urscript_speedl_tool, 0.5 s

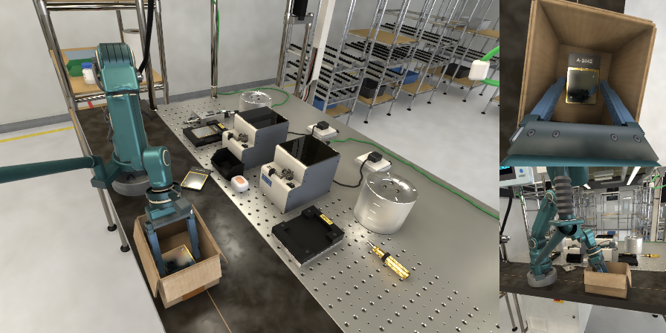R -114 552 382, 19 92 -34, -82 -4 -57, 70. Camera 578, 5 60 80, 100 -8 0

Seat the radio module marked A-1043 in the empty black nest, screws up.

speedl(in_tool([0.008, 0.000, -0.011, 0.01, 0.04, 0.00]), a=5)
rq_move(31)
